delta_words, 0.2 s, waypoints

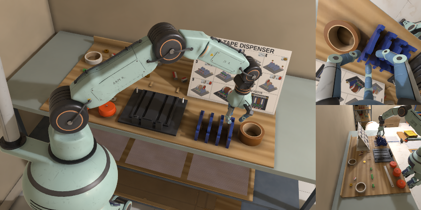R 348 920 897, 0 100 0, -96 0 29, 41, tips 0 -29 146, 25 15 147, -25 15 147. Base. Camera 1035, 2 69 72, 100 -3 0

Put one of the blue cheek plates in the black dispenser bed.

R left 2 down 37 away 2 tipaway 0 open 1t500501500i499499500m501499500 B499500500
